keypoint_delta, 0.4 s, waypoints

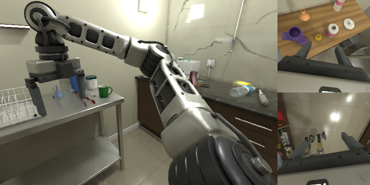R -214 158 337, 0 100 0, 49 0 87, 110. L -756 303 -239, -67 74 -5, -7 0 100, 76. Base. Head -62 21. Camera 430, 0 36 93, 100 0 0

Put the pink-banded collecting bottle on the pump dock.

R501500501498498498498502498 L500500500 B625502520
